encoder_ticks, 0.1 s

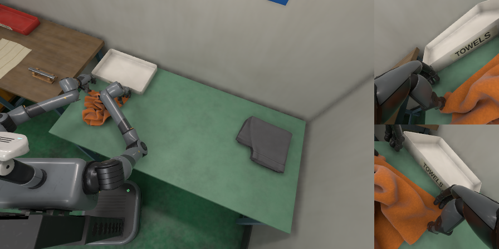R joints 31 16 -25 90 12 -88 39, 632 -138 23, -17 3 -99, 98 -11 -17, 46, tips 17 15 124, 26 79 124, 6 78 124, -15 78 121. L joints 58 38 -70 78 33 -46 57, 727 79 22, 14 -2 -99, -97 22 -14, 44, tips 17 -16 123, 26 -77 124, 6 -77 125, -15 -77 121. Torso joints 604. Base. Camera -95 -455 1162, 44 -7 -90, -1 -100 8
2406,2233,1769,3073,2189,1043,2487,46,17,15,124,26,79,124,6,78,124,-15,78,121,2711,2483,1252,2939,2423,1524,2698,44,17,-16,123,26,-77,124,6,-77,125,-15,-77,121,604,0,0,2048

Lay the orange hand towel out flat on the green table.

2406,2232,1772,3062,2190,1043,2492,48,17,16,124,26,80,125,6,79,125,-15,78,121,2709,2478,1249,2931,2418,1530,2699,46,18,-14,124,27,-78,124,6,-77,125,-16,-78,121,604,0,0,2048
